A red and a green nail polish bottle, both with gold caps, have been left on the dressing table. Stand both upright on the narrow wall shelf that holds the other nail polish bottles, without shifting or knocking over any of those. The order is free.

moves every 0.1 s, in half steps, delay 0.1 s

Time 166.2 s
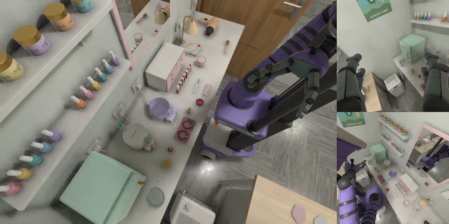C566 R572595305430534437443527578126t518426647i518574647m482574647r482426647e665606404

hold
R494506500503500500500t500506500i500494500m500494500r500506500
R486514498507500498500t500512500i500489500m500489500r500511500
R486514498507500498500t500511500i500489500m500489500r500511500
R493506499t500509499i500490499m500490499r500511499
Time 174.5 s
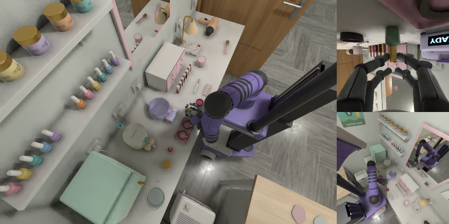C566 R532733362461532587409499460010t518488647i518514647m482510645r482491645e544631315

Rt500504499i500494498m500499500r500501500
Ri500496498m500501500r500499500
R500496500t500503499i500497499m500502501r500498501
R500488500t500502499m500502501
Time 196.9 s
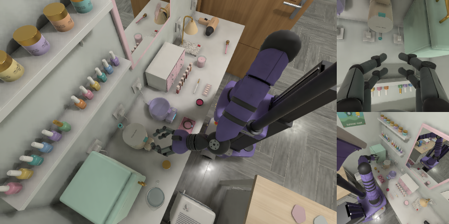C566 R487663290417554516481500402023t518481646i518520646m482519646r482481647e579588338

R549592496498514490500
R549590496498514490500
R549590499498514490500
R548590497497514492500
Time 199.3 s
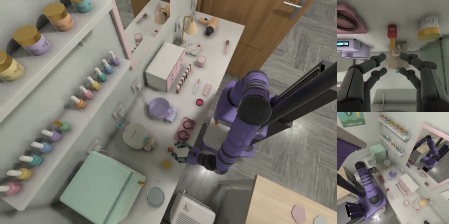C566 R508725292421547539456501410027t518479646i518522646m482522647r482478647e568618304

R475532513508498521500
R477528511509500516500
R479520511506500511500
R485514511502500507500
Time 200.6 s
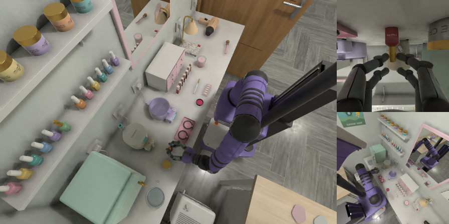C566 R501733296414530542456500410014t518485646i518515646m482517647r482484647e566635294

Rt500501500i500498500m500498500r500503499
Rt500504498i500493497m500494497r500507497
Rt500505498i500492497m500494497r500507497
Rt500506498i500491497m500493498r500507498
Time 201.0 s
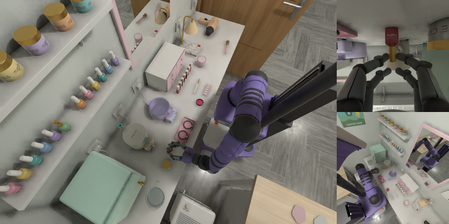C566 R501733296414530542456500410011t518486646i518513646m482511645r482490645e566635294

Rm500496499
Rr500502499
hold
R501490501t500506498
R501478501
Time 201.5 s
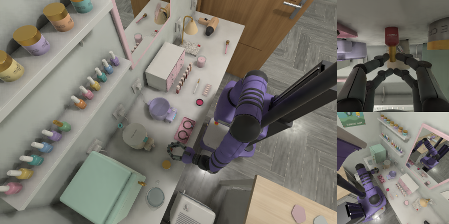C566 R501733296414530542456500410010t518487646i518513646m482508644r482494644e566635294

R500466500
R500460500
R500452500
R500446500
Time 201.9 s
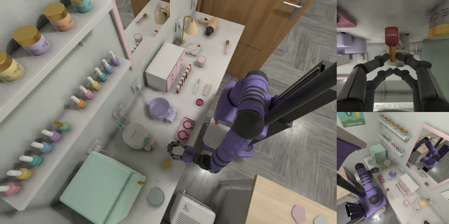C566 R501727296414530542456500410010t518487646i518513646m482508644r482494644e567629297

R500452500
R500464500
R500480500
hold
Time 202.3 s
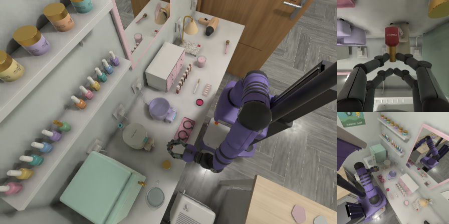C566 R501716296414530542456500410010t518487646i518513646m482508644r482494644e569621301

hold
hold
R500478500
R499454501
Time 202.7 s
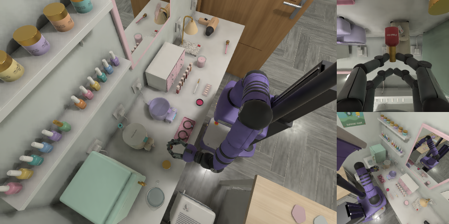C566 R501715296414530542456500410010t518487646i518513646m482508644r482494644e569620301

R499432501500498500500
R494418500
R489406501500498500500
R486398501501498501500
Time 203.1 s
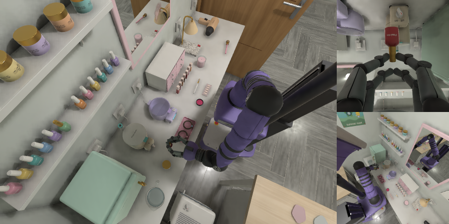C566 R499698296414530541457500409010t518487646i518513646m482508644r482494644e573610308

R482396502501498501500
R476396500500496500500
R470398500500496500500
R467398500500496500500
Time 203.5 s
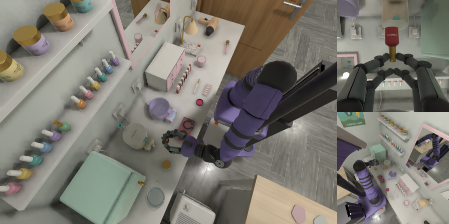C566 R495675296413530538460500408010t518487646i518513646m482508644r482494644e578597320

R462400501500496500500
R458402502501494501500
R452406503500494503500
R448408502499494501500
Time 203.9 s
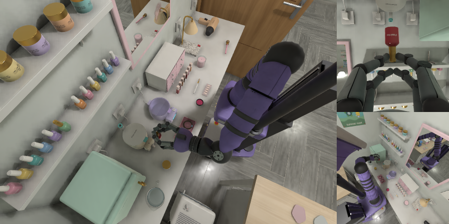C566 R486653296411530535463501407010t518487646i518513646m482508644r482494644e581590331

R443410501500494500500
R439412502501494501500
R436416502501494501500
R432420504500494500500
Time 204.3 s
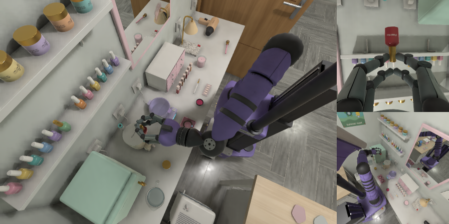C566 R472633297410530532467501406010t518487646i518513646m482508644r482494644e580588337

R427426504499492501500
R422432503499492501500
R426442501500494500500
R431452503501494501500
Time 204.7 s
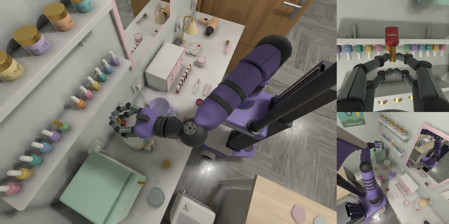C566 R456617297409530527472500404010t518487646i518513646m482508644r482494644e574590337

R439464502500494503500
R451474501499494501500
R465482501
R475488501
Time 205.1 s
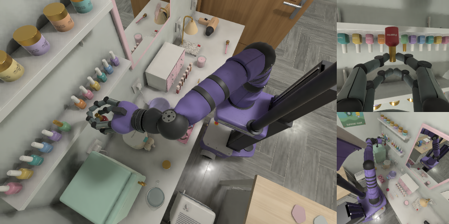C566 R443610297408530524475500403010t518487646i518513646m482508644r482494644e566595336

R487494499501498501500
hold
hold
R501498501
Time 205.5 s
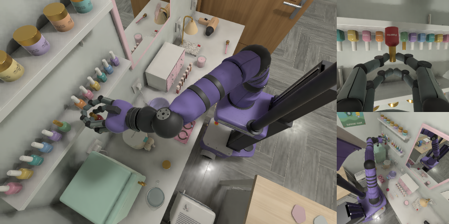C566 R440609298407530523476501403010t518487646i518513646m482508644r482494644e563596335

hold
R493500502500498500500
R480502501
R465506503499496499500
R454508507497492500500
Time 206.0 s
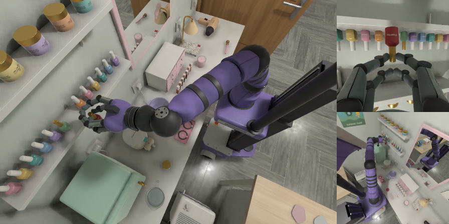C566 R438609298407530522477501403010t518487646i518513646m482508644r482494644e562597335

R447506509499492501500
R447506509500492500500
R448508510
R454504513
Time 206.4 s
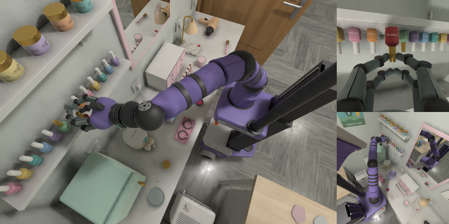C566 R427611299406530517483500402010t518487646i518513646m482508644r482494644e554603336

R461504511501498501500
R467508510
R474510511
R483512507
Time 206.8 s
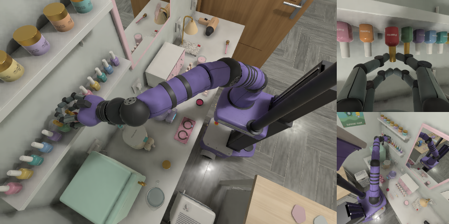C566 R419612301406530516484500401010t518487646i518513646m482508644r482494644e546610335

R490512502
R496508502499500501500
R499506501
hold
